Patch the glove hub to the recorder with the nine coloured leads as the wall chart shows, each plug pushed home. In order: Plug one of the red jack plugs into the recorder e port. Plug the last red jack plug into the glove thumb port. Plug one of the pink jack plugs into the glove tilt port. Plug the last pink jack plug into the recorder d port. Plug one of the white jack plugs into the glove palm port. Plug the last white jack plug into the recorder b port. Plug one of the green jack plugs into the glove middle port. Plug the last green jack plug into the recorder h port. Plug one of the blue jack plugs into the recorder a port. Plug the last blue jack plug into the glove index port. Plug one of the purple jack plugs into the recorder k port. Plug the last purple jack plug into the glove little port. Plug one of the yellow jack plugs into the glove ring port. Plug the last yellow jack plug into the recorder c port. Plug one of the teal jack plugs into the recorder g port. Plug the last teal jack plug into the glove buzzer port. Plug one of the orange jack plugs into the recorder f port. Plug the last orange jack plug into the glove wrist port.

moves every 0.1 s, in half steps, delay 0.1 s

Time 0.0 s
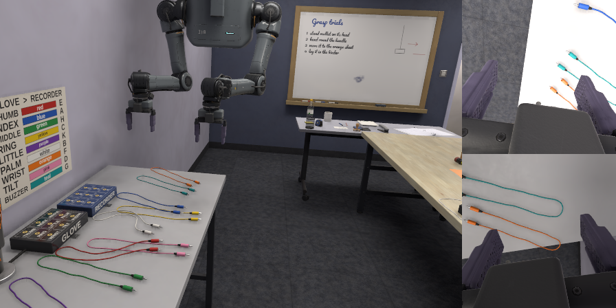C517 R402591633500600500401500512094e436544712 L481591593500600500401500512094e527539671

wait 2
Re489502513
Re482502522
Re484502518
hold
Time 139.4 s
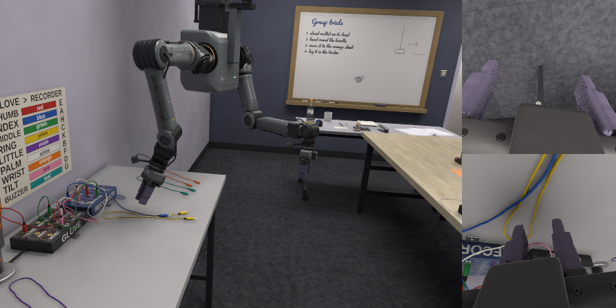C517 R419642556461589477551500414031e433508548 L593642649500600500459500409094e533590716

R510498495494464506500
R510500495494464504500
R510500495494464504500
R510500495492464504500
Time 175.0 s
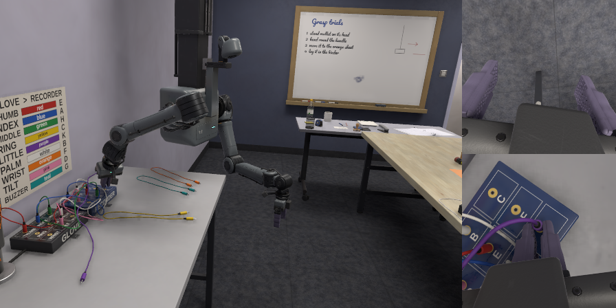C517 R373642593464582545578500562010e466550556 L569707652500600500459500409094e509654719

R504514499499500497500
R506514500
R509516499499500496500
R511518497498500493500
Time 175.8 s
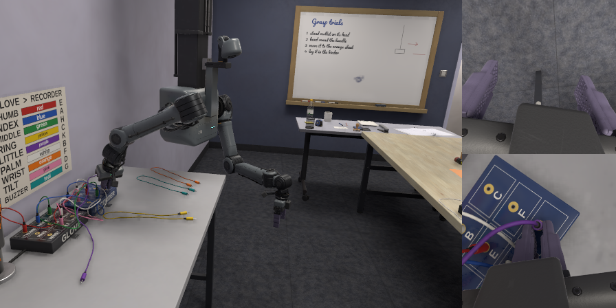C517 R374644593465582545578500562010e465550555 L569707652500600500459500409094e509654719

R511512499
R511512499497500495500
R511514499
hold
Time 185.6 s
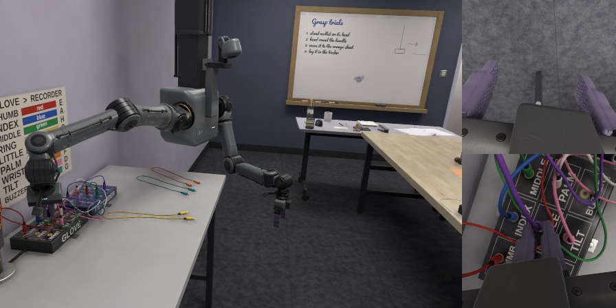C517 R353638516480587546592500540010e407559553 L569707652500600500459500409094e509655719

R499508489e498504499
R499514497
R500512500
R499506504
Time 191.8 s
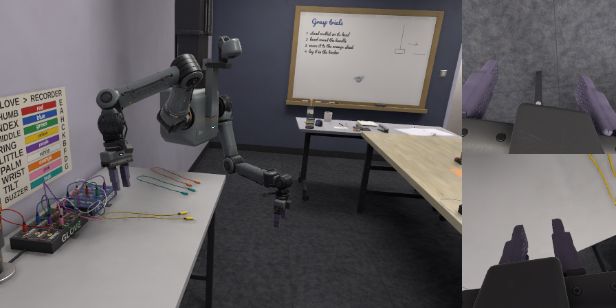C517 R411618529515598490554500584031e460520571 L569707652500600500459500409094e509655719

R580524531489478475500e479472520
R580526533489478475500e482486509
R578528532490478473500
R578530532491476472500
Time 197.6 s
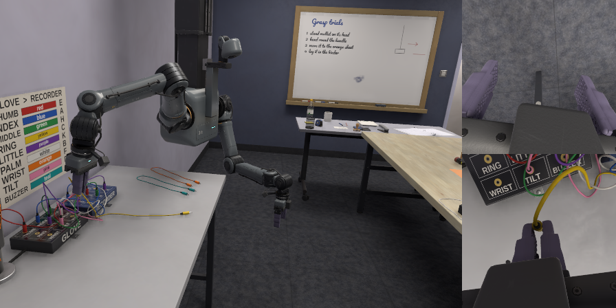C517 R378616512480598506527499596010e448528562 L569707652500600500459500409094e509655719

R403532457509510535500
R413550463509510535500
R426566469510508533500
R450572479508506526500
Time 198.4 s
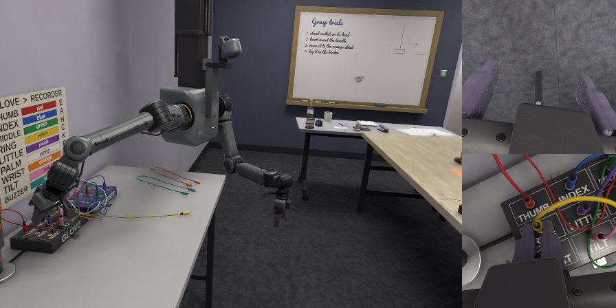C517 R352637501447582521537500593010e437558548 L570707652500600500459500409094e509655719

R500506500500500500500
hold
hold
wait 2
R500504500
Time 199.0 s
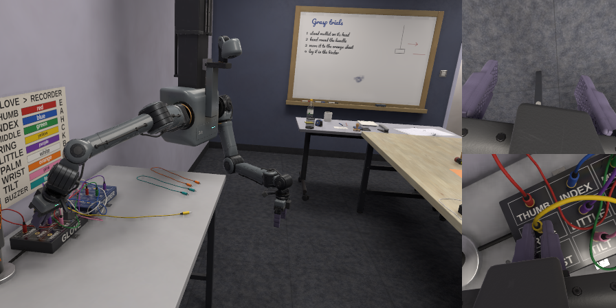C517 R352638500447582521537500593010e436559548 L569707652500600500459500409094e509655719

R500508500
R500510500
R502510501
R500510500
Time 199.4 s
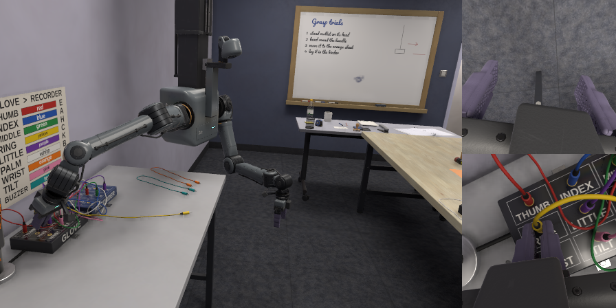C517 R352640500447582521537500593010e436560548 L569707652500600500459500409094e509655719

R500510500
R500512500
R500514500
R502516501
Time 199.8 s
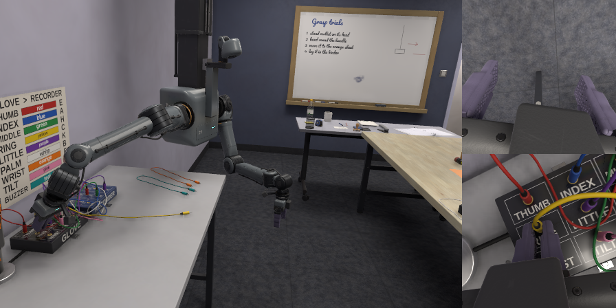C517 R352642500446582521537500593010e436561547 L569707652500600500459500409094e509655719

R504518501
R506520502501498496500
R508522503
R507522504
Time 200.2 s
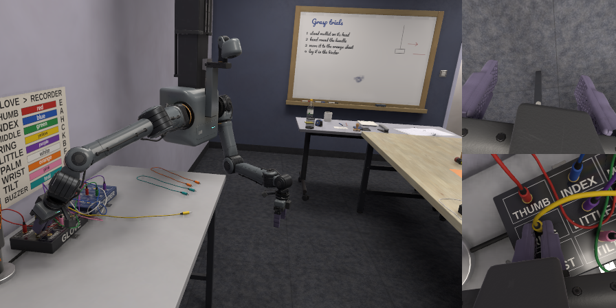C517 R352644500446581522536499593010e436563547 L569707651500600500459500409094e509655719

hold
hold
R504508501
R502504501501500498513
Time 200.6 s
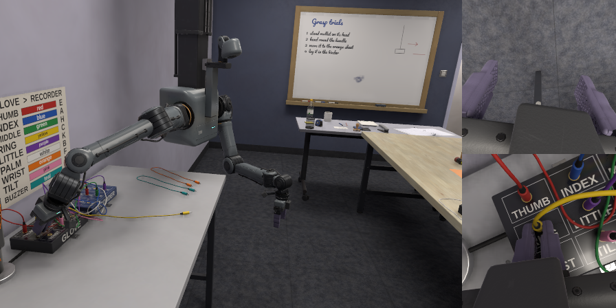C517 R352645500446581522536499593010e437563547 L569707651500600500459500409094e509655719

hold
hold
hold
hold
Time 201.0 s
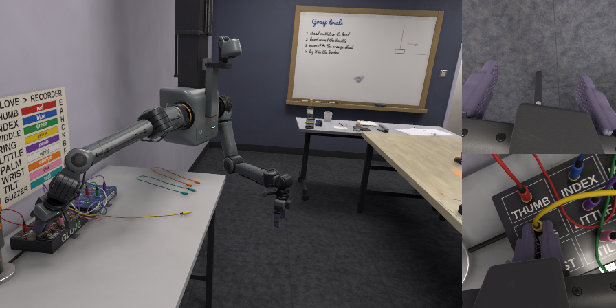C517 R352645500446581522536499593015e436563547 L569707652500600500459500409094e509655719

hold
R500496500
R501484498
R505468497499500502500
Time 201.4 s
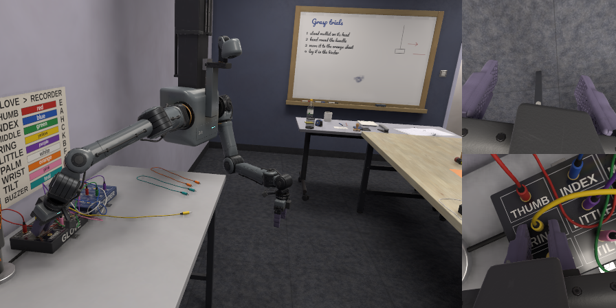C517 R352644501446581522536499593023e436563547 L569707652500600500459500409094e509655719

R515446501
R524428504501500498500
R535424508497496491500e530434518
R546426513493490483503
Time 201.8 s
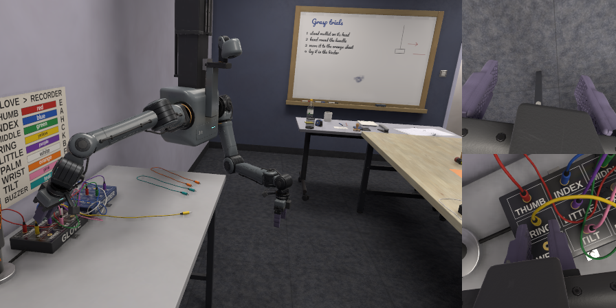C517 R355634501446581522536499593023e440557548 L569707652500600500459500409094e509655719

R558434523491488476500
R566446530493486470504
R573456535494484468500
R580466539494484468503
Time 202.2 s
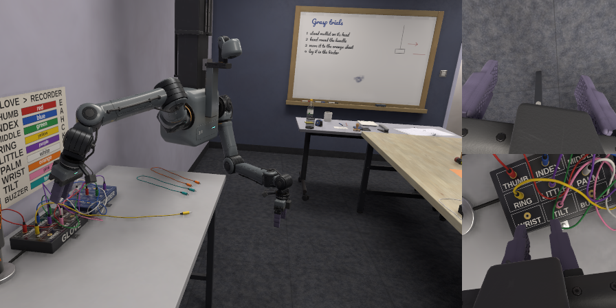C517 R370618506462592511525499597027e448540555 L569707652500600500459500409094e509655719

R583476542494486468500
R586486546496486467500
R587492548496484467500
R583498547496484467500e509456537
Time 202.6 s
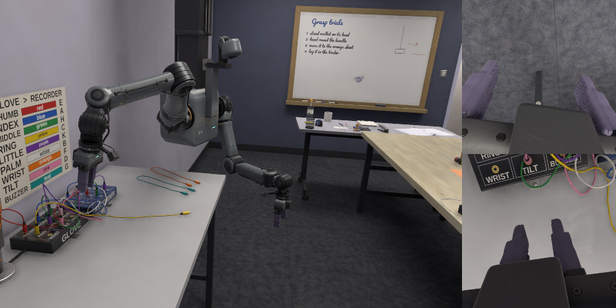C517 R386613515482598503516500599030e454527564 L569707652500600500459500409094e509655719

R574502544499486472500e501464530
R560504535499490477503
R546506528500492481500
R534504520501494485500
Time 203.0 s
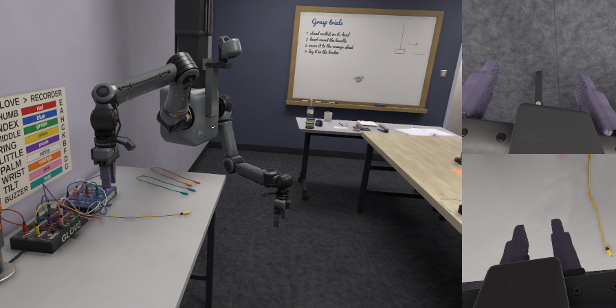C517 R403613524504600500504500600030e456519571 L569707652500600500459500409094e509655719

R518502510
R505500504501498498503
R500500500
hold
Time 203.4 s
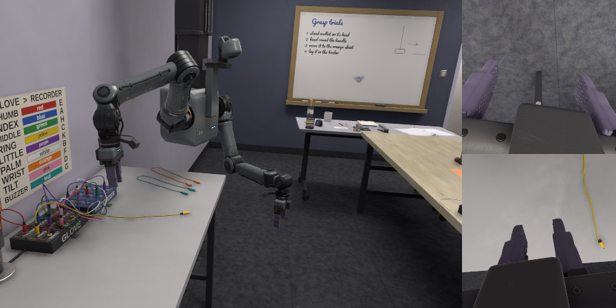C517 R406613527509600500502500600033e456518572 L569707652500600500459500409094e509655719

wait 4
B499503500
B497511500
B494522500
B490533499
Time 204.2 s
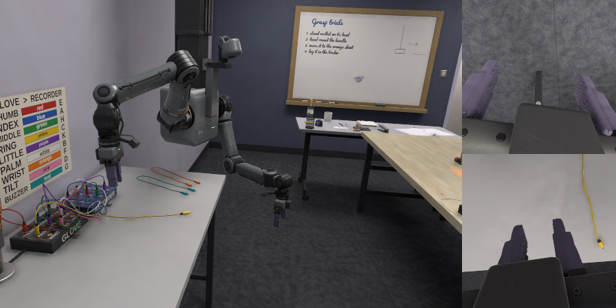C517 R406613527509600500502500600033e456518574 L569707652500600500459500409094e510655721

B486543499
B484551499
B482556500
B481559499
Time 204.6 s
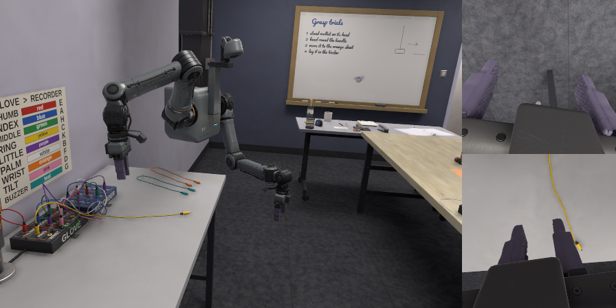C517 R408613547509600500502500600033e458518593 L572707672500600500458500409094e512655740

B481561499
B482560499
B483556499
B484550499
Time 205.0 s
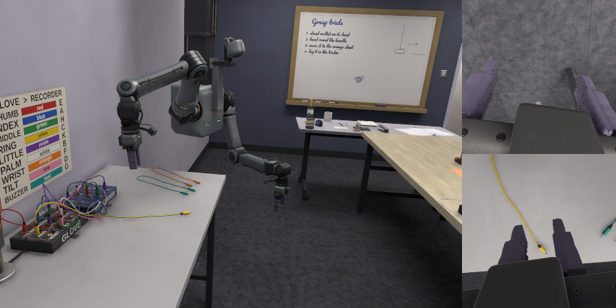C517 R412613575509600500502500600033e461518621 L575707700500600500458500409094e516655768

B486543500
B489534500
B493524500
B497512500
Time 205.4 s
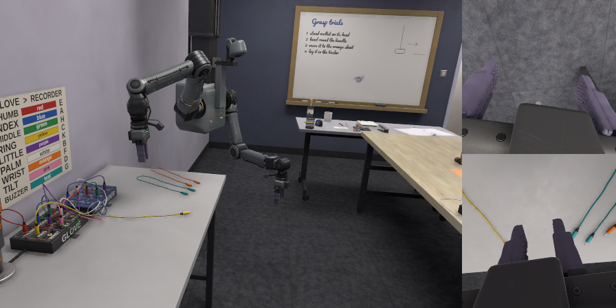C517 R414614596509600500503500600033e464518641 L578707721500600500458500409094e518655788

hold
hold
hold
hold
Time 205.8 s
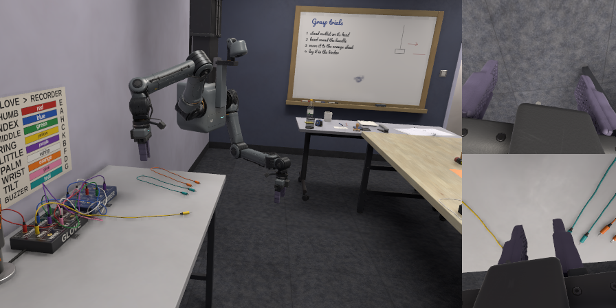C517 R415613598509600500503500600033e464518644 L579707722500600500458500409094e519655791

hold
hold
hold
hold
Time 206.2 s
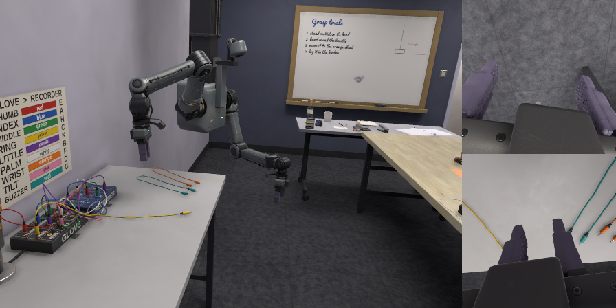C517 R415613599509600500502500600033e464518644 L579707723500600500458500409094e519655791

hold
hold
R511504493500496494500
R525508483501494485500
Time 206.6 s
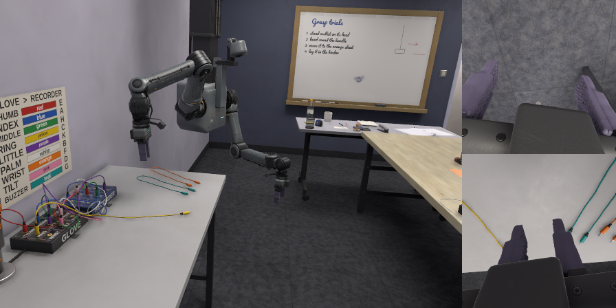C517 R415613599509600500503500600033e464518644 L579707723500600500458500409094e519655791

R542516470501490479500
R556524458501486473500
R565530450502486469500
R570530449502486469500
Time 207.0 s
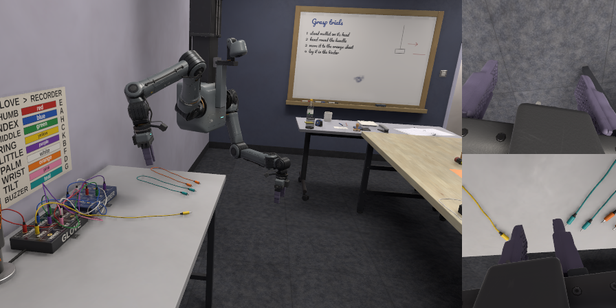C517 R423617592523597502495499600033e455518641 L579707723500600500458500409094e519655791

R567532451502484469500
R566534453502484469500
R566536453504486470500
R564538454506486470500e420570467
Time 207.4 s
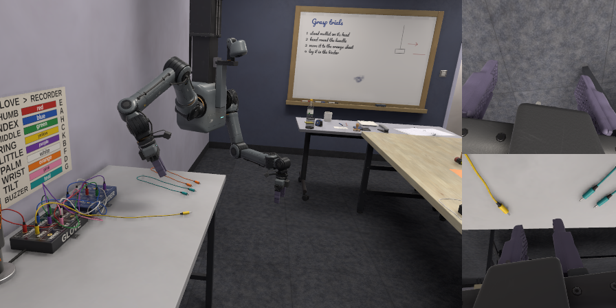C517 R436623583542590507484499599033e440526634 L579707723500600500458500409094e519655791

R563542456506486470500e414588467
R561544457506486470500e422612468
R552546463508488471500
R549548468509488473500
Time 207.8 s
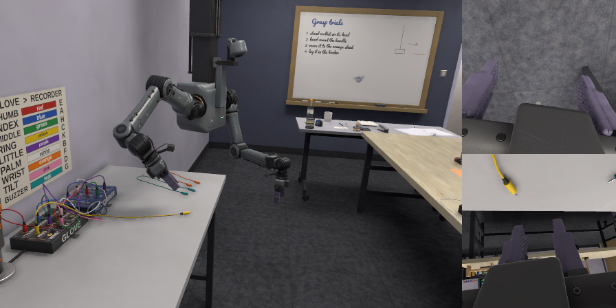C517 R452633571562576519471499596033e422546627 L578707723500600500458500409094e519655791

R542548476508486475500
R527548484506488477500
R511542491506494483500
R505530497506496489500
